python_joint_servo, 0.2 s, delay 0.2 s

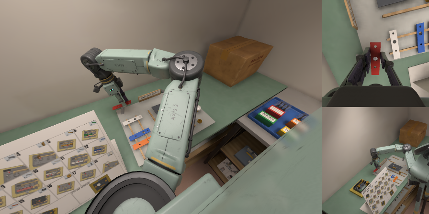R joints 55 110 -93 99 -75 97 -33, 710 -86 92, -11 -21 -97, -97 24 5, 26. Torso joints 615. Base. Head -30 48. Camera 224 -39 543, 58 -34 -74, -50 -87 0
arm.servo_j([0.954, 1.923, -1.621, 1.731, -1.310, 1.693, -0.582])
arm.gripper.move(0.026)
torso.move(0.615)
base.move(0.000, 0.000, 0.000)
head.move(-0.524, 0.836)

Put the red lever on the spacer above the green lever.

arm.servo_j([0.821, 1.901, -1.561, 1.733, -1.203, 1.696, -0.530])
arm.gripper.move(0.020)
